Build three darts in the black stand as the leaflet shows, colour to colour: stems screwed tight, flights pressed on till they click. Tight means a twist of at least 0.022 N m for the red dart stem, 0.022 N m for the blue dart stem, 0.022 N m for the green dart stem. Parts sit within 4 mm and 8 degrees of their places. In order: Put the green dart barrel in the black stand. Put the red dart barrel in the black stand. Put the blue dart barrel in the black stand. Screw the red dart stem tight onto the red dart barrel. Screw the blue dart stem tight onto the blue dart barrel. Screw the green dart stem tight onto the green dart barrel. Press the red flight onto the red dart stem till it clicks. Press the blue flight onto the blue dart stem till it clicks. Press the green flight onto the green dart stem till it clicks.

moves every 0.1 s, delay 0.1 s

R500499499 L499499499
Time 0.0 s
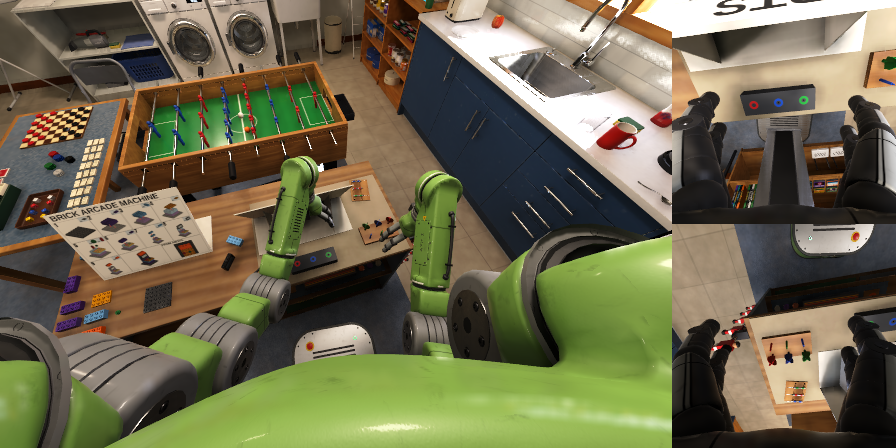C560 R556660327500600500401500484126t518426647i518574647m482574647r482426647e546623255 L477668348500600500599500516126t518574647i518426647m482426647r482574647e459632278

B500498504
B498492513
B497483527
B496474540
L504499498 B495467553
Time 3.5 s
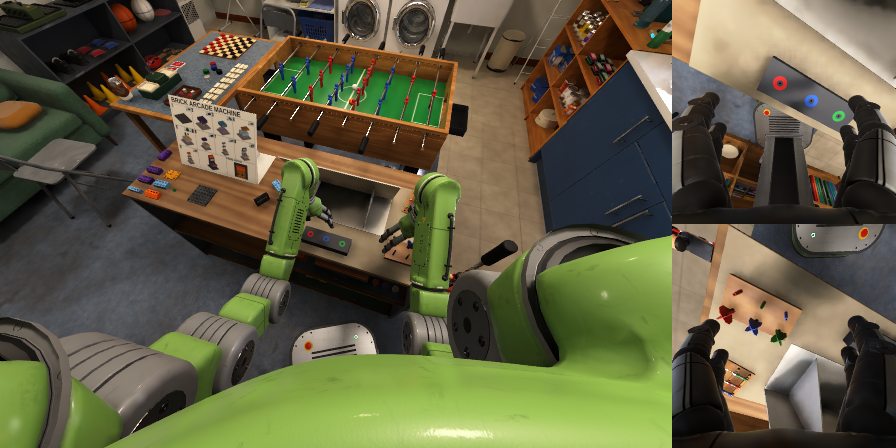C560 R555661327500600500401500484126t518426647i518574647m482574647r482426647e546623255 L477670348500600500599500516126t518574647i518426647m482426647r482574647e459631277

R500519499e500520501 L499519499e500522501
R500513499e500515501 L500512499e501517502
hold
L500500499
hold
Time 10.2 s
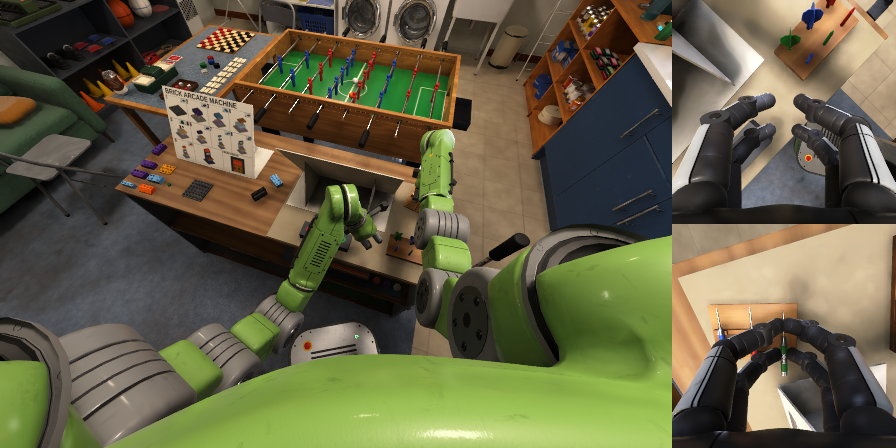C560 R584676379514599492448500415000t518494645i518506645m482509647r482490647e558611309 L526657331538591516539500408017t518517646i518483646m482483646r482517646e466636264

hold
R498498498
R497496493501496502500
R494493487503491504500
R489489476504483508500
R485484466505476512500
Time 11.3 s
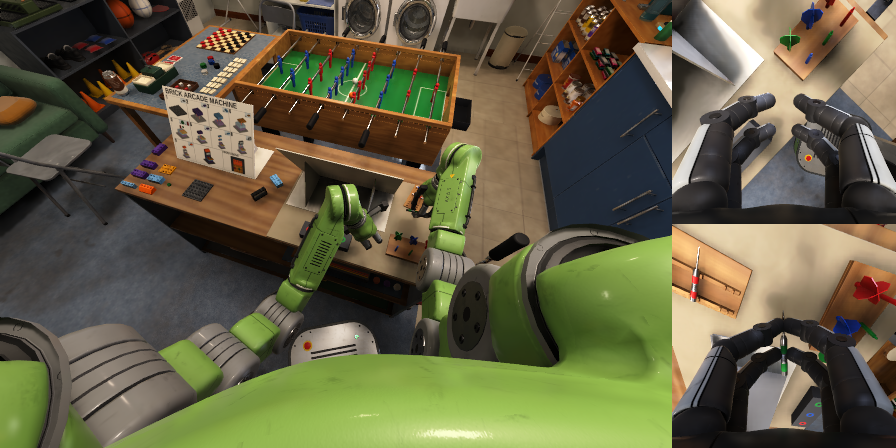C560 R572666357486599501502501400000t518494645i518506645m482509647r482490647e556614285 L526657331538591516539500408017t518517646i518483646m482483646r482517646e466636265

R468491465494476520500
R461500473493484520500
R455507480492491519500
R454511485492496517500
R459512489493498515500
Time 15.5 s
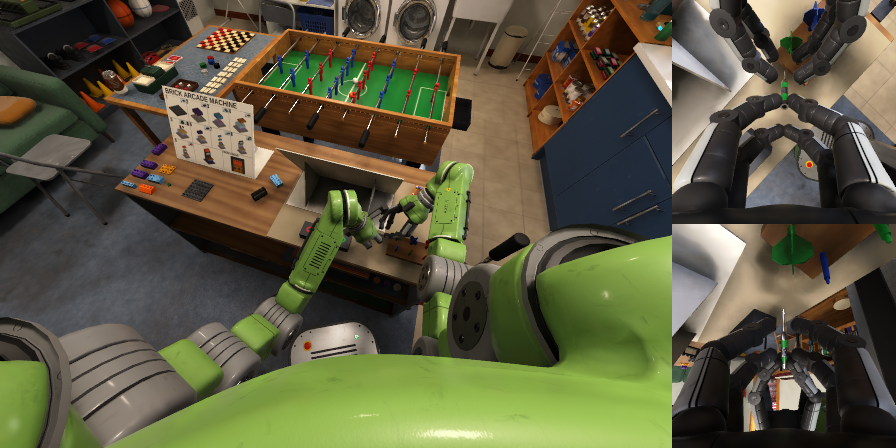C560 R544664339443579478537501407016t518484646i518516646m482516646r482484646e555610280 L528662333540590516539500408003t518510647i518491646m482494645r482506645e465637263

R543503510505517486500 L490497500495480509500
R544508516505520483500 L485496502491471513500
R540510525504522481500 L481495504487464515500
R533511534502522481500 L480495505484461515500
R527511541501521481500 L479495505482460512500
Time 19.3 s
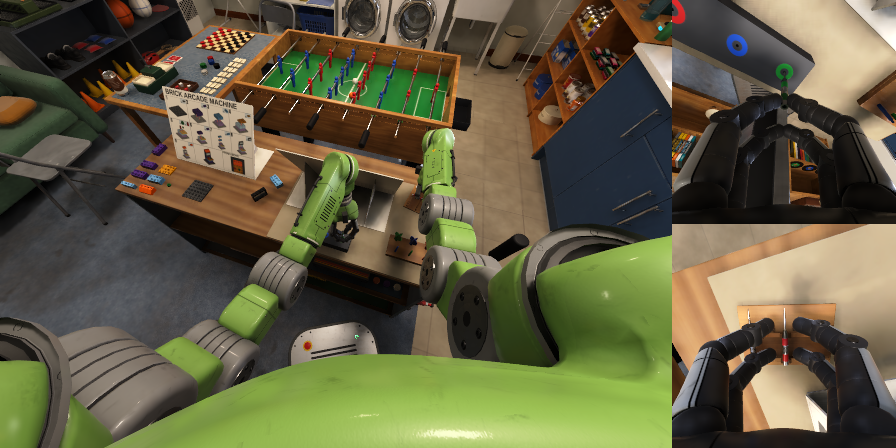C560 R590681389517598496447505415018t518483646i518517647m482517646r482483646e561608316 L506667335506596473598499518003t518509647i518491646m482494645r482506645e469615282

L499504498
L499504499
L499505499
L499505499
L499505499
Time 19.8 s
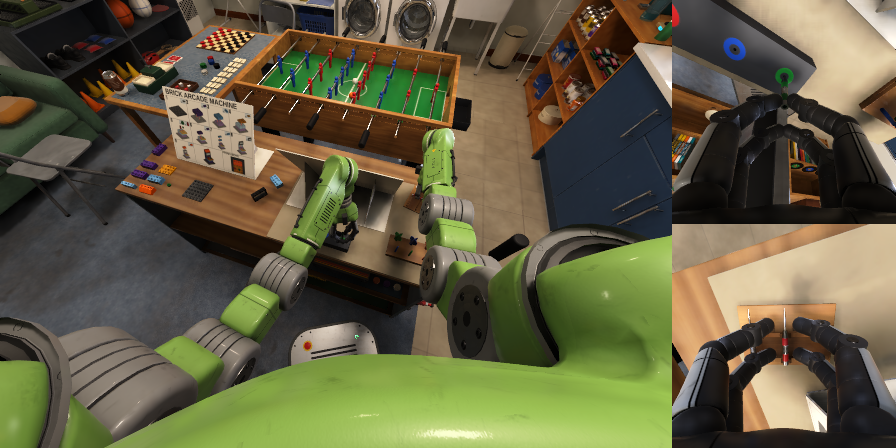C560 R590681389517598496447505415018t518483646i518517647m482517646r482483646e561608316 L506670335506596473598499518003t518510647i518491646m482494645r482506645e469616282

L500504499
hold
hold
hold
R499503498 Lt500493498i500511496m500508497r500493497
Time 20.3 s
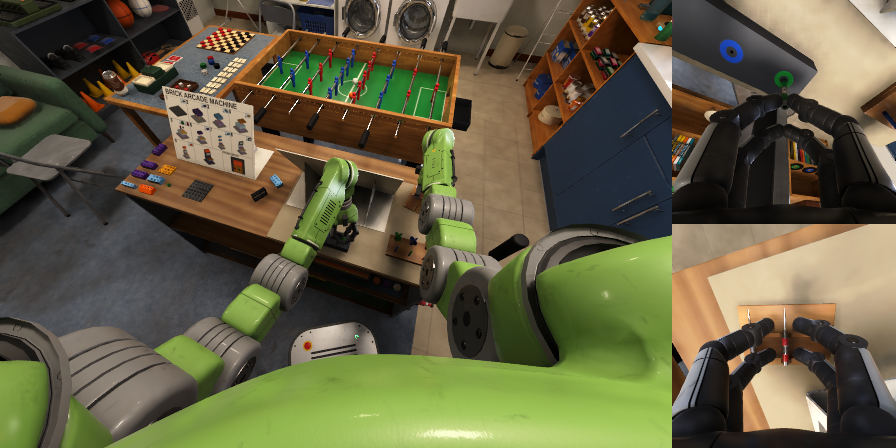C560 R590681389517598496447505415018t518483646i518517647m482517646r482483646e561608317 L506672335506596473598499518003t518510647i518491646m482494645r482506645e469617282

R499507498500499501500 L499498499t500498499i500503499m500502499r500498499
R499511498 L499495499t500501500i500499500m500499500r500501500
R499512499 L499492499500501500500t500501500i500499500m500499500r500501500
R499510499 L502487498500506500500t500502500i500498500m500498500r500502500
R499505499t500502500i500497500m500498500r500502500 L505484498500514500500t500502500i500498500m500498500r500502500
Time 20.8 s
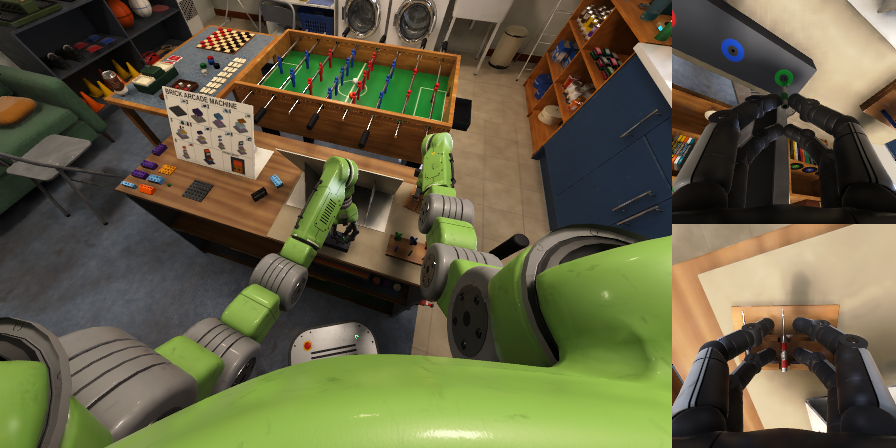C560 R589685388516599495448505415018t518483646i518517647m482517646r482483646e561608317 L506670335506596473598499518006t518511647i518489647m482493646r482507646e469617282

Rt500505500i500495500m500496500r500504500 L510484497500526500500t500506499i500494499m500493500r500507500
Rr500504500 L514487496501536500500t500504500i500495500m500492501r500507501
Rt500505500i500495500m500496500r500504500 L517489495502543500500t500503500r500507501
Rt500505500i500495500m500496500r500504500 L517491494503546499500t500501500m500496501
Rt500505500i500495500m500496500r500504500 L517491494507547496500
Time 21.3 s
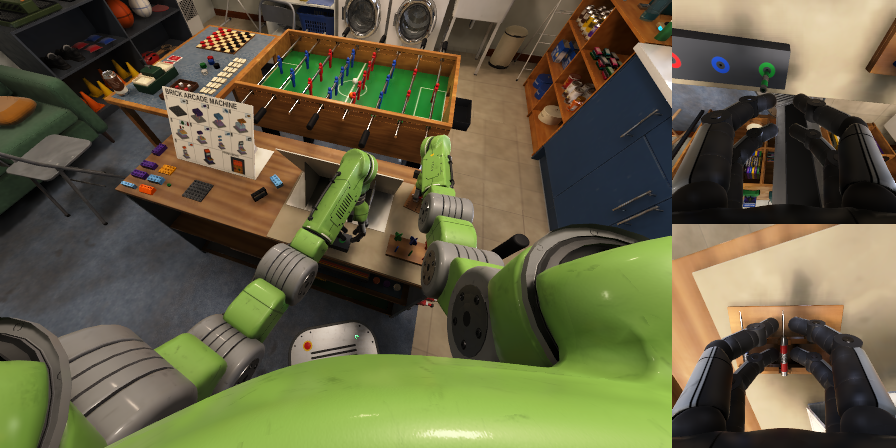C560 R589687388516599496448505415008t518488646i518512647m482514646r482487646e561608317 L511664334493596475595499469017t518517647i518484647m482486646r482514646e476607284

Rt500505500i500495500m500496500r500504500 L515492493511544491500
Rt500505500i500495500m500500501r500505500 L514492493515538484500m500499500
Rt500501499i500496498m500496498r500504498 L513492493517532477500
Rt500504497i500492496m500491496r500508496 L514492494517522473500
R499499498t500505496i500490494m500487494r500511494 L514492494515512472500
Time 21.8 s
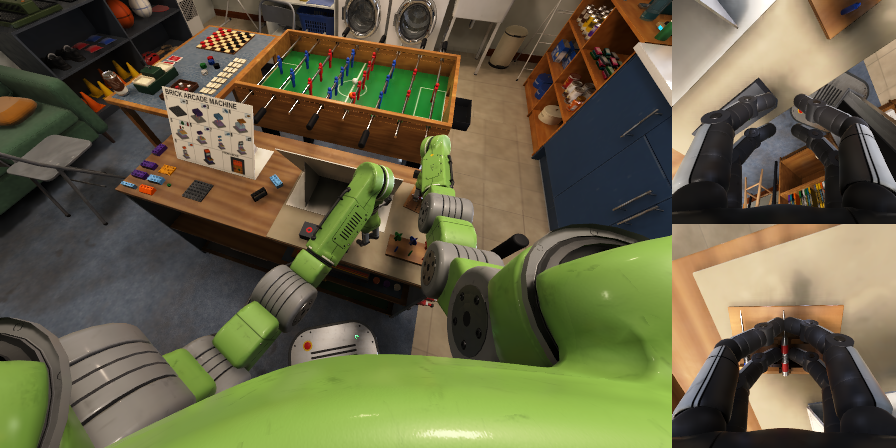C560 R589687389516599496448505415000t518495647i518506647m482512647r482490647e561608318 L520660333503600501549499413018t518517647i518484647m482484647r482516647e473612271

Rm500489495 L511494495510505477500
L508496497506502483500
R500496499 L504498499503500491500
R500492499 L501499499501499496500
R499484499 Le495481494
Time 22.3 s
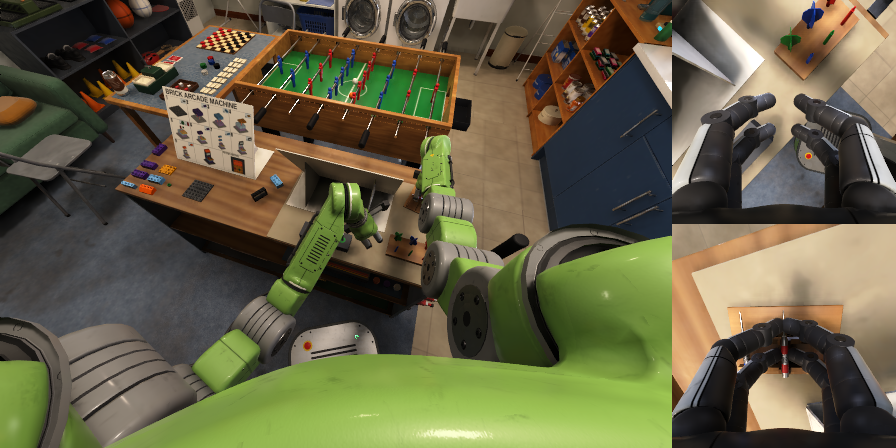C560 R589687389516599496448505415000t518494645i518505645m482510646r482491646e561608318 L527657332537592515538500408018t518517647i518484647m482483647r482516647e463623260

R499478498
R499477499 Le496480495
R499481499
R499489499
L499500499
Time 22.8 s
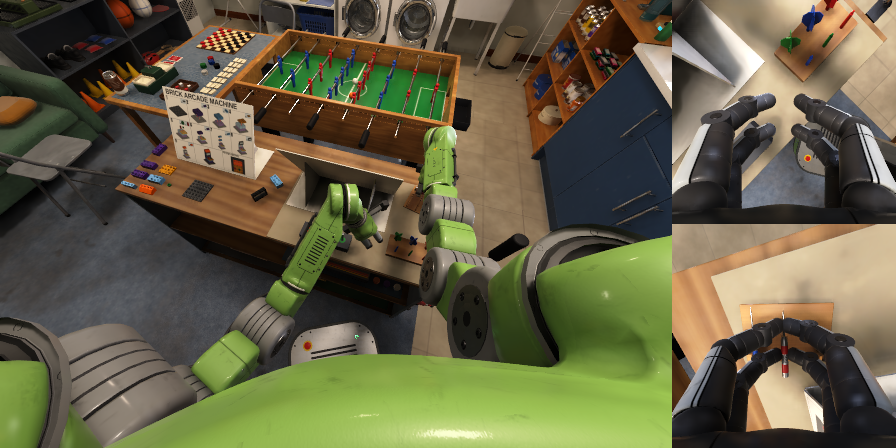C560 R589678389516599496448505415000t518494645i518505645m482510646r482491646e561607316 L527657332538591516539500408018t518517647i518484647m482483647r482516647e463623260

R500498499
hold
hold
hold
R496497493501497501500
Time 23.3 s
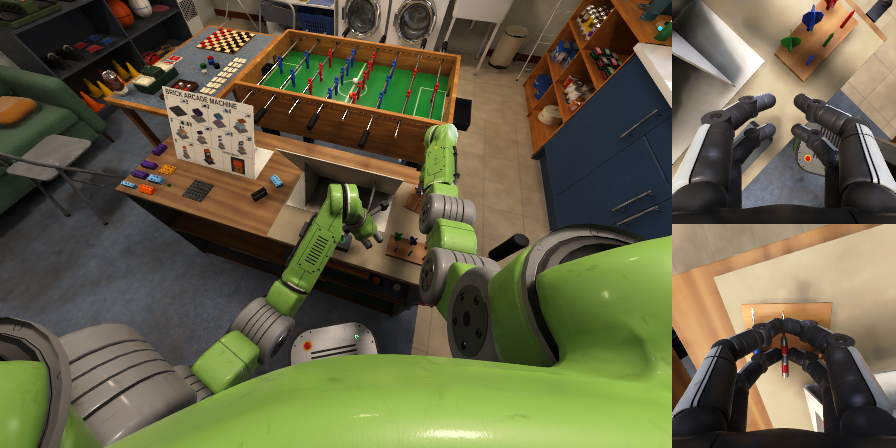C560 R589677389516599496448505415000t518494645i518505645m482510646r482491646e561607316 L527657331538591515539499408018t518517647i518484647m482483647r482516647e463623260

R493494486502495504500
R489491475503491507500
R485487466504488510500
R479485456504484514500
R477483452504482516500
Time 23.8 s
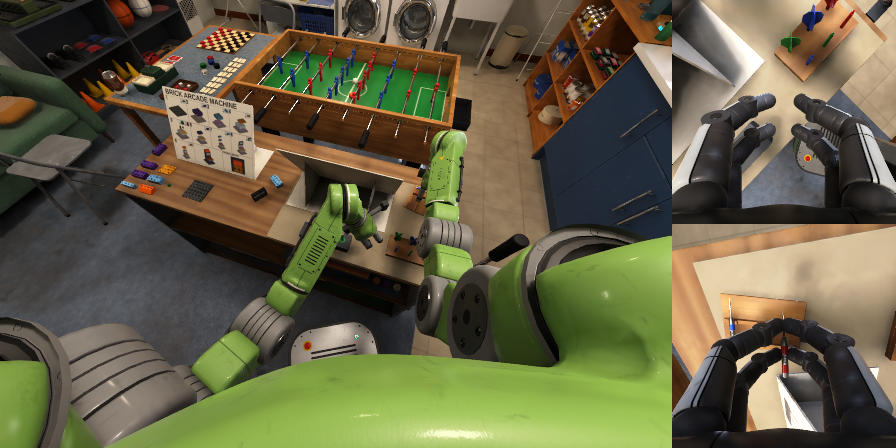C560 R584673378505600503460505408000t518494645i518505645m482510646r482491646e560614304 L527657331538591515539499408018t518517647i518484647m482483647r482516647e463623260

R476482450503481517500
R476483451502481517500
R476483452501481518500
R475485454499481518500
R470489459498480518500
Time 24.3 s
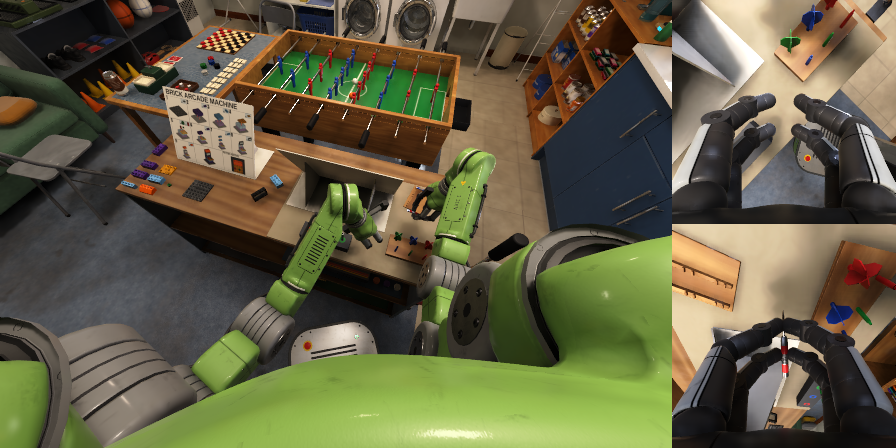C560 R571664354475597506491503400000t518494645i518505645m482510646r482491646e557618282 L527657332538591515539499408018t518517647i518484647m482483647r482516647e463623260

R465496465497480518500
R459503474496480517500
R454509482495481517500
R454512487494482516500
R459512490495485513500
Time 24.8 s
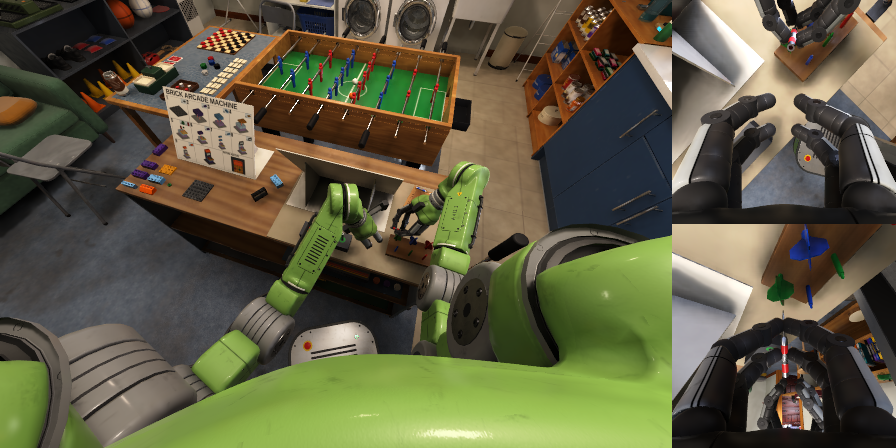C560 R551665340449585487524500403000t518494645i518505645m482510646r482491646e555614276 L527657332538591516539499408018t518517647i518484647m482483647r482516647e463623261

R470509493496489509500
R481505495498493506500
R491501497
R496500498500499502500
hold
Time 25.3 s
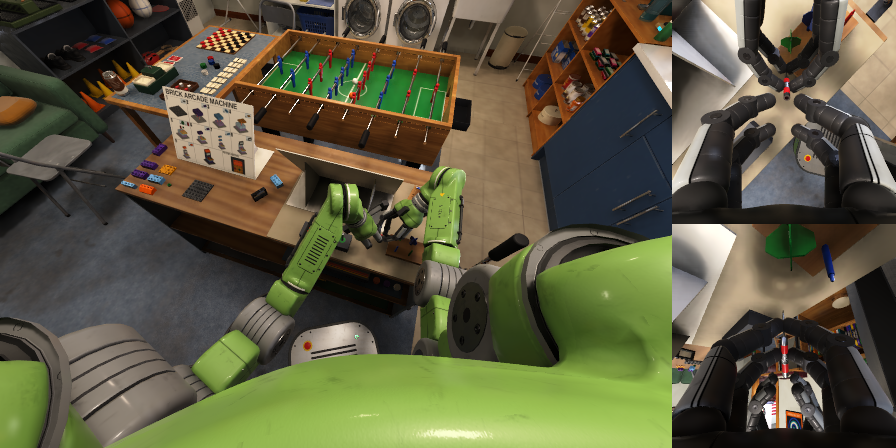C560 R540668337442578475538499408000t518494645i518505645m482510646r482491646e553614278 L527657332538591516539499408018t518517647i518484647m482483647r482516647e463623260

hold
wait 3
R499500500
hold
hold
hold
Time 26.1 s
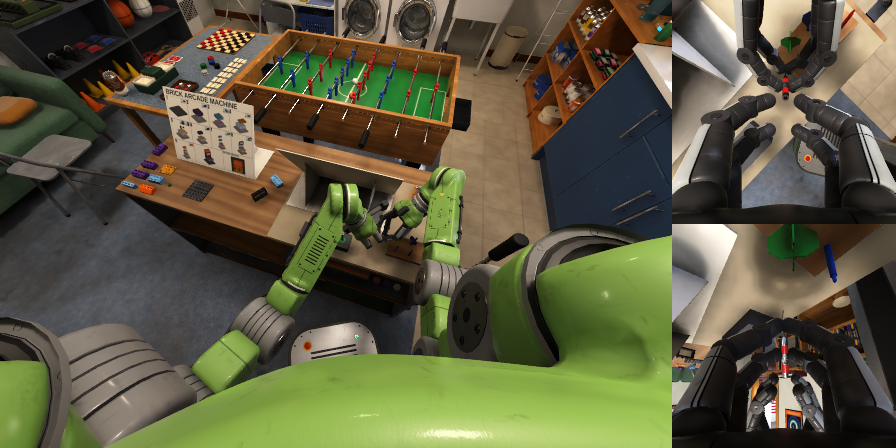C560 R540668337442577475538500408000t518494645i518505645m482510646r482491646e554614279 L527657332538591516539499408018t518517647i518484647m482483647r482516647e463623260

L501503499
L502508499500500501500
L504511500
L504512501500500501500
L503509501
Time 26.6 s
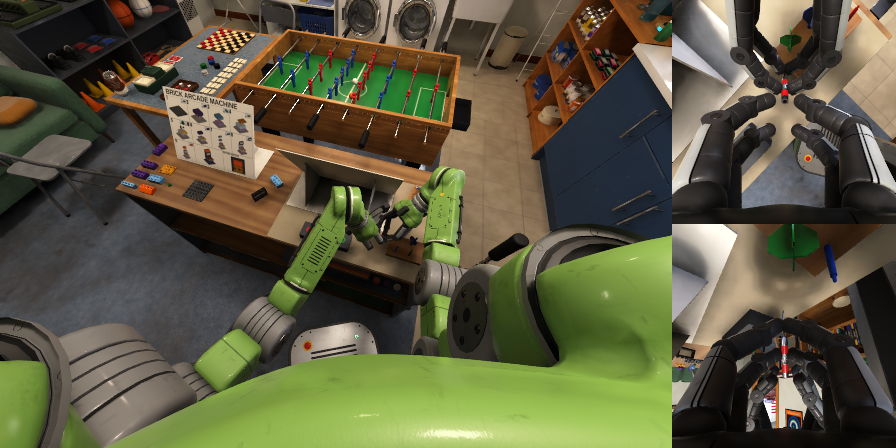C560 R540668337442577475538499408000t518494645i518505645m482510646r482491646e554614279 L528660332537592515539500408018t518517647i518484647m482483647r482516647e463623261

L501506500
L500502499
hold
hold
Lt500497500i500503500m500503500r500497500
Lt500495500i500505500m500505500r500495500
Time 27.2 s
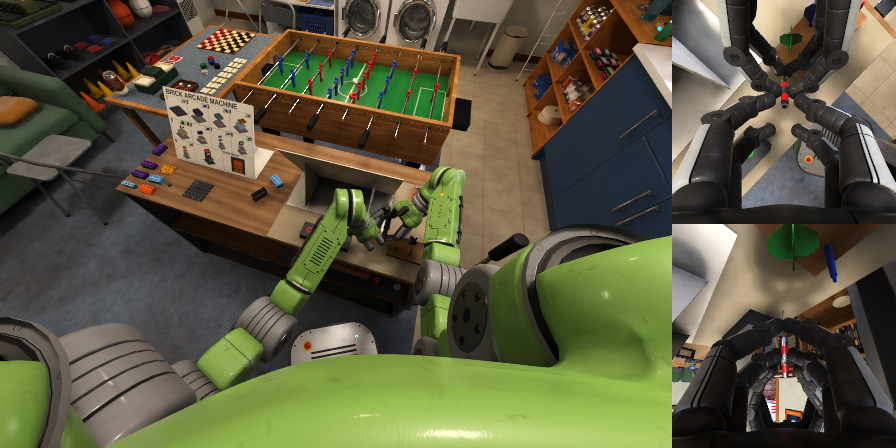C560 R540668337442577475538499408000t518494645i518505645m482510646r482491646e554614279 L529663332536592515539500408018t518517647i518484647m482483647r482516647e464624261

Lt500495500i500505500m500505500
Lt500495500i500506500m500505500r500495500
Lt500495500i500506500m500505500r500495500
Lt500495500i500506500m500505500r500495500
Lt500500499i500501500m500506500r500495500
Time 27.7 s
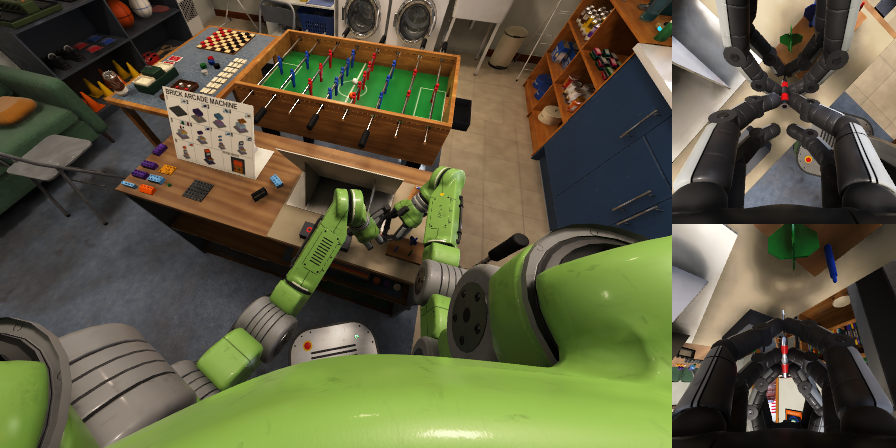C560 R540668337442577475538499408000t518494645i518505645m482510646r482491646e553614279 L529663332536592515539500408006t518511647i518489647m482490647r482510647e464624261

Lt500497499i500504498m500502499r500499499
Lt500494497i500509496m500506497r500495497
Lt500490496i500514494m500510495r500490495
Lt500489495i500516493m500512494r500488494
Ri500492496r500510496
R500499499t500502499i500496498m500494497r500506497
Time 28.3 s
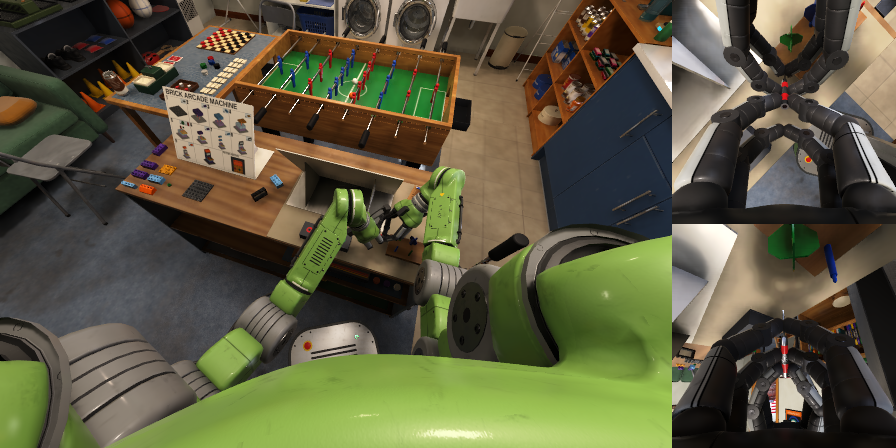C560 R540668337442577475538499408000t518494645i518505645m482510646r482491646e553614279 L529663332536592515539500408003t518510647i518491647m482495646r482506645e464624261

R500498499t500495500i500505500m500501499r500498499
R502496500t500490501i500511501m500506500r500493500
R504494501t500491501m500507501r500492501
R510490503501501499500m500506501
R517488504501503497500m500503501r500497501 L499499499500499501500
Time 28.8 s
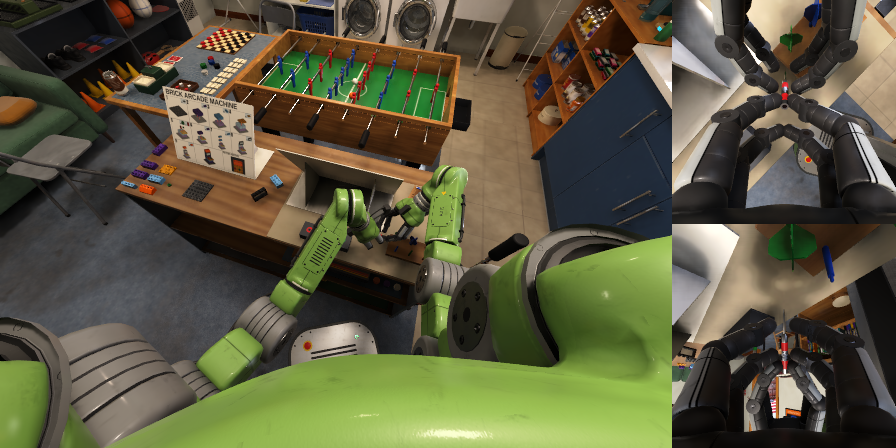C560 R541667338442577475538500408014t518484646i518515646m482515646r482484646e554613279 L529663332536592515539500408003t518510647i518491647m482495646r482506645e464624261

R528490505503507494500t500499500 L495499500499495502500
R537495507505512492500i500501500 L490498502499489503500
R543501510506516489500 L482498504497478506500
R544506515506519486500 L475497507494468508500
R540509524506520484500 L469497509491461509500
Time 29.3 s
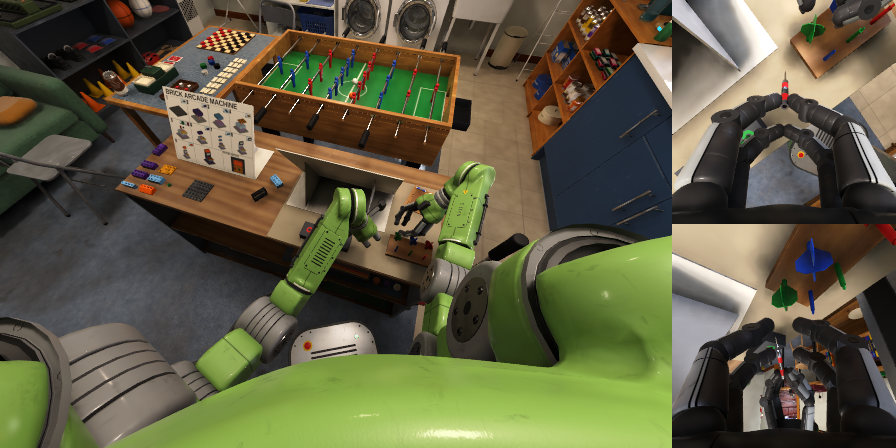C560 R559665343449586492520502402018t518483646i518517646m482517647r482483647e557613278 L523662334527595519559500419003t518510647i518491647m482495646r482506645e464624261

R535509533506520483500 L465496511489457509500
R529509542505520482500 L463496513488455508500
R525509547505520482500e502506520 L462496513486454507500
R524509549504520482500 L462496513485454504500
R523509549503520482500 L462495512485454501500
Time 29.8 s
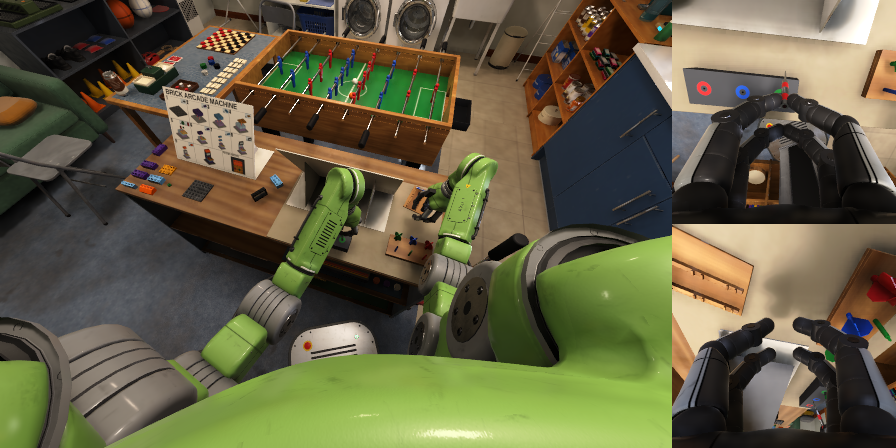C560 R576670363477597512487509401018t518483646i518517646m482517647r482483647e559620284 L505661340502600508598499483003t518510647i518491647m482495646r482506645e466618268

R523508550501519482500 L461496512486454499500
R523508549500519482500 L460496512486454497500
R523509548500518482500 L461498511487456495500
R521510546499517483500 L463499510488458493500e479494515
R516510538499514486500 L469501508491466493500
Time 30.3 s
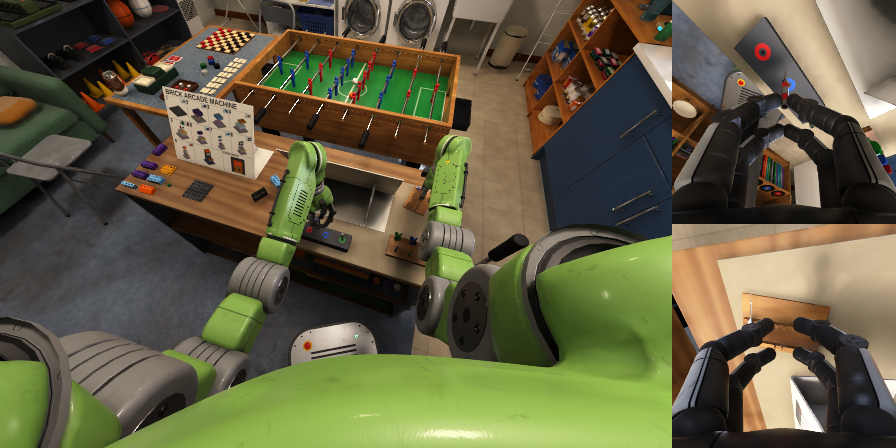C560 R590676387511599512459516410018t518483646i518517646m482517647r482483647e561616303 L486660346510599487580500560003t518510647i518491647m482495646r482506645e461614280

R511510527499510489500 L477504505494475494500
R506508514500505493500 L487505502498486497500
R502505506501502497500 L494505500499494499500
L498503499500498500500
R499500500
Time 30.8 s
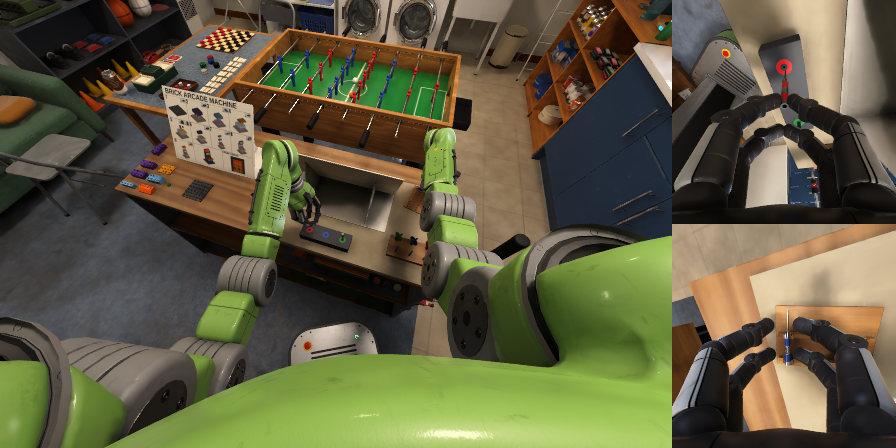C560 R596680397525597508450520416018t518483646i518517646m482517647r482483647e562607318 L478662348522596484557501582003t518510647i518491647m482495646r482506645e454614282

hold
hold
hold
hold
hold
hold
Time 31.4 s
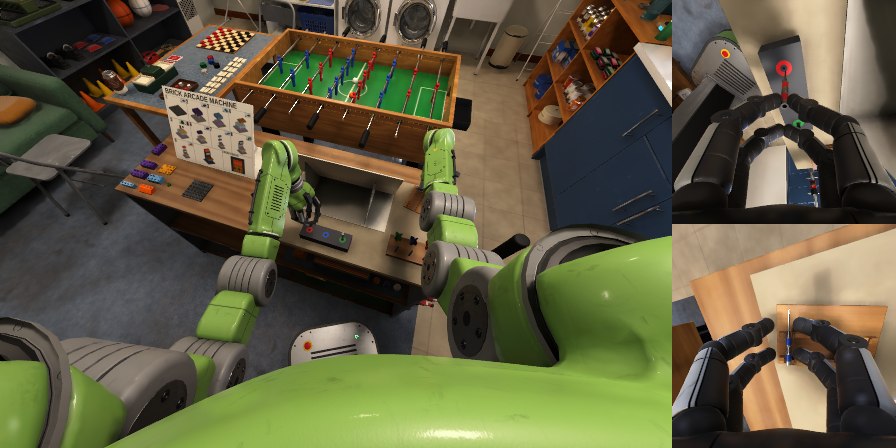C560 R596680398525597509450520416018t518483646i518517646m482517647r482483647e562607318 L478662348522596484557500582003t518510647i518491647m482495646r482506645e454615282

hold
R499498498
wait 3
L499501498
L499503497
L500504497500500501500
L500505498
L499505498
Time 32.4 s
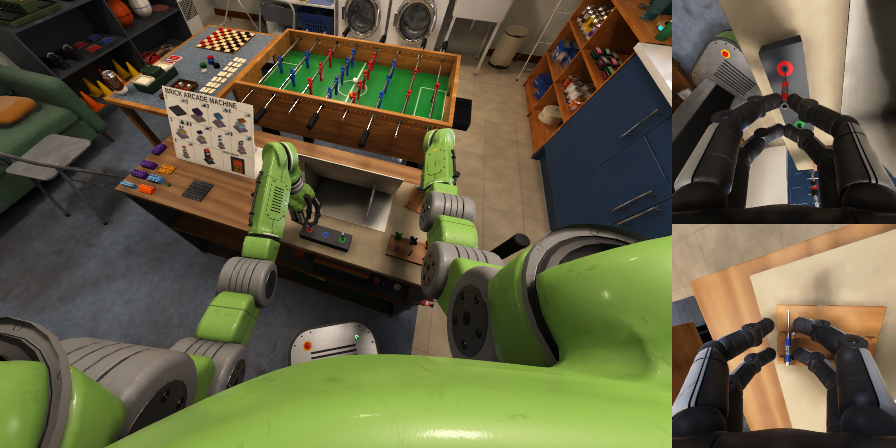C560 R596680398525597509450520416018t518483646i518517646m482517647r482483647e562607318 L478663348522596484557501582003t518510647i518491647m482495646r482506645e454615282

L499505498
L499505499
L499505499
L499504499
L500504499
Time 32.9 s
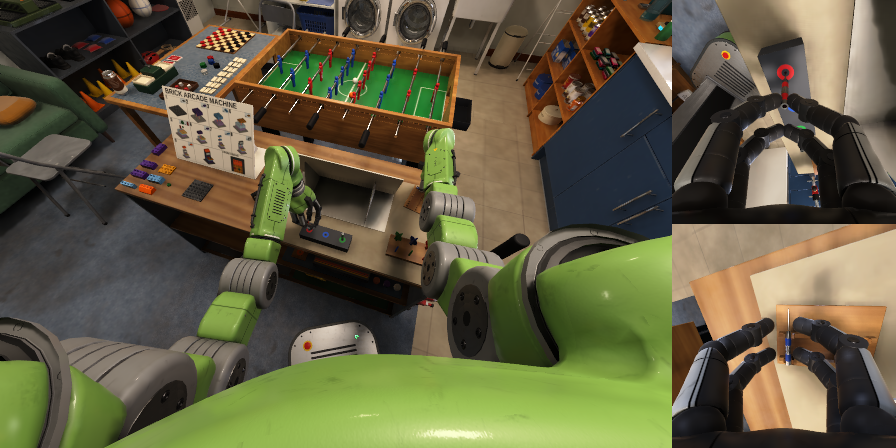C560 R596680398525597509450520416018t518483646i518517646m482517647r482483647e562607318 L478666348521596484557501582003t518510647i518491647m482495646r482506645e454617281

L500505499
L499505498
L499504499
L499505499
L500505499
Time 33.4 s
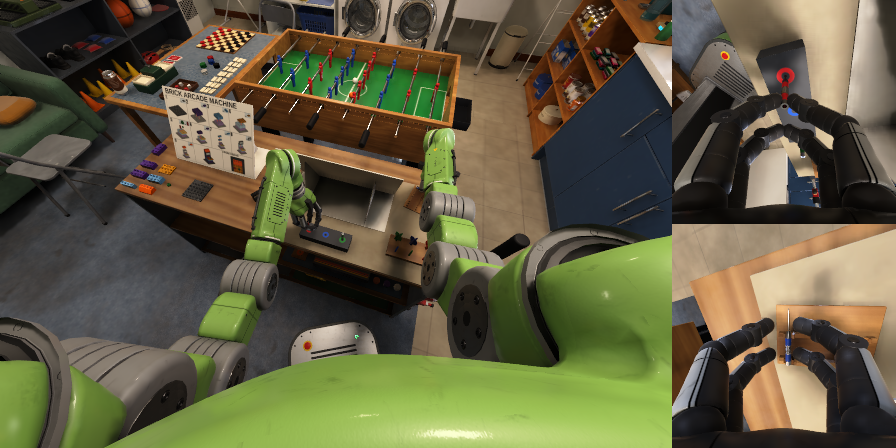C560 R596680398525597509450520416018t518483646i518517646m482517647r482483647e562607318 L478669348521596484557501582003t518510647i518491647m482495646r482506645e454618281

L499505499
L499504499
hold
hold
R500499498 Lt500490496i500515493m500510495r500490495
